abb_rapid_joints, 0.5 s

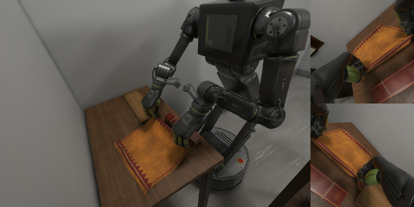R joints 32 12 -48 107 10 -88 38, 469 -9 70, 1 0 -100, 97 25 1, 0, tips 15 39 125, 23 48 125, 3 48 126, -13 47 122, -27 49 109. L joints 9 15 -13 123 6 -92 19, 441 188 69, 0 0 -100, -100 -1 0, 0, tips 16 -43 123, 21 -56 125, 4 -53 124, -12 -50 122, -27 -52 109. Torso joints 449. Base. Camera 652 504 549, -29 -75 -60, -88 45 -14
T_ROB_R: MoveAbsJ [32.1,12.5,-48.5,106.8,10.5,-87.9,38.4], vmax, fine, tool0;
T_ROB_R: g_MoveTo 0.0;
T_ROB_R: Set_thumb [14.9,38.6,125.3];
T_ROB_R: Set_index [23.2,48.2,125.0];
T_ROB_R: Set_middle [3.4,47.8,125.6];
T_ROB_R: Set_ring [-12.6,47.3,121.6];
T_ROB_R: Set_little [-27.0,48.9,109.3];
T_ROB_L: MoveAbsJ [8.8,14.8,-13.2,122.8,6.2,-91.9,19.4], vmax, fine, tool0;
T_ROB_L: g_MoveTo 0.0;
T_ROB_L: Set_thumb [15.7,-42.8,122.8];
T_ROB_L: Set_index [20.6,-55.8,125.0];
T_ROB_L: Set_middle [3.7,-53.2,124.3];
T_ROB_L: Set_ring [-12.2,-50.3,121.6];
T_ROB_L: Set_little [-27.0,-52.3,109.3];
Set_torso [449.0];
Set_base [0.0,0.0,0.0];

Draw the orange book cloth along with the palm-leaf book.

T_ROB_R: MoveAbsJ [29.1,12.8,-50.0,113.7,8.3,-92.6,40.6], vmax, fine, tool0;
T_ROB_R: Set_thumb [16.5,57.3,118.6];
T_ROB_R: Set_index [20.4,38.9,120.9];
T_ROB_R: Set_middle [4.2,42.6,122.8];
T_ROB_R: Set_ring [-12.6,47.2,121.6];
T_ROB_L: MoveAbsJ [3.8,16.3,-12.0,130.3,6.6,-94.4,20.0], vmax, fine, tool0;
T_ROB_L: g_MoveTo 0.1;
T_ROB_L: Set_thumb [16.7,-52.7,118.9];
T_ROB_L: Set_index [20.2,-49.1,122.7];
T_ROB_L: Set_middle [4.0,-52.3,123.5];
T_ROB_L: Set_ring [-12.2,-50.7,121.6];
T_ROB_L: Set_little [-27.1,-52.2,109.3];
